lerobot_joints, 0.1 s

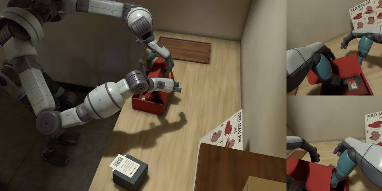R joints 72 38 -26 98 68 -64 45, 837 -152 987, -2 72 -69, 100 1 -1, 102, tips 22 -12 151, 30 111 155, 6 110 155. L joints 106 22 -68 100 48 -94 77, 782 -75 1014, -4 -14 -99, -99 -11 6, 68, tips 19 -12 153, 30 -100 155, 6 -101 155. Torso joints 401. Base. Camera 969 -1324 1979, -15 72 -67, 97 23 2
{"right_j1.pos": 72.0, "right_j2.pos": 38.3, "right_j3.pos": -26.3, "right_j4.pos": 97.6, "right_j5.pos": 68.0, "right_j6.pos": -63.8, "right_j7.pos": 45.0, "right_grip.pos": 86, "right_thumb_x.pos": 22.4, "right_thumb_y.pos": -11.9, "right_thumb_z.pos": 150.7, "right_index_x.pos": 29.8, "right_index_y.pos": 110.6, "right_index_z.pos": 154.9, "right_middle_x.pos": 5.9, "right_middle_y.pos": 110.3, "right_middle_z.pos": 154.8, "left_j1.pos": 105.7, "left_j2.pos": 21.9, "left_j3.pos": -67.8, "left_j4.pos": 100.2, "left_j5.pos": 47.5, "left_j6.pos": -94.2, "left_j7.pos": 76.8, "left_grip.pos": 57, "left_thumb_x.pos": 18.6, "left_thumb_y.pos": -12.0, "left_thumb_z.pos": 153.2, "left_index_x.pos": 29.6, "left_index_y.pos": -100.2, "left_index_z.pos": 154.7, "left_middle_x.pos": 5.7, "left_middle_y.pos": -100.9, "left_middle_z.pos": 154.8, "t1.pos": 401.3, "forward.pos": 0.0, "left.pos": 0.0, "turn_left.pos": 0.0}

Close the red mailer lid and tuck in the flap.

{"right_j1.pos": 72.2, "right_j2.pos": 38.3, "right_j3.pos": -26.5, "right_j4.pos": 97.9, "right_j5.pos": 67.5, "right_j6.pos": -64.2, "right_j7.pos": 45.8, "right_grip.pos": 99, "right_thumb_x.pos": 28.8, "right_thumb_y.pos": -20.7, "right_thumb_z.pos": 149.3, "right_index_x.pos": 29.8, "right_index_y.pos": 117.2, "right_index_z.pos": 154.8, "right_middle_x.pos": 5.9, "right_middle_y.pos": 118.6, "right_middle_z.pos": 154.7, "left_j1.pos": 105.7, "left_j2.pos": 21.9, "left_j3.pos": -67.9, "left_j4.pos": 100.2, "left_j5.pos": 47.1, "left_j6.pos": -94.0, "left_j7.pos": 77.0, "left_grip.pos": 57, "left_thumb_x.pos": 23.1, "left_thumb_y.pos": -14.4, "left_thumb_z.pos": 153.2, "left_index_x.pos": 29.6, "left_index_y.pos": -102.5, "left_index_z.pos": 154.7, "left_middle_x.pos": 5.7, "left_middle_y.pos": -102.3, "left_middle_z.pos": 154.8, "t1.pos": 401.2, "forward.pos": 0.1, "left.pos": 0.0, "turn_left.pos": 0.0}
